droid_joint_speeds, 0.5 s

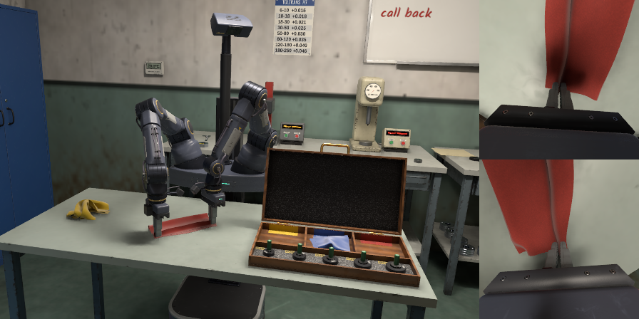R joints -6 68 5 66 -31 53 -107, 595 -99 15, 0 0 -100, 71 71 0, 5. L joints -17 55 -1 105 -38 31 6, 431 65 15, 0 -1 -100, -71 -71 0, 4. Torso joints 596. Base. Camera 1863 431 636, -95 -18 -24, -19 98 3

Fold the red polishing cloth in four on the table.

[0.00, -0.14, 0.01, 0.10, 0.01, 0.04, 0.00, 1.00, -0.04, -0.13, 0.05, 0.05, 0.05, 0.11, 0.00, 1.00, 0.001, 0.000, 0.000, 0.000]
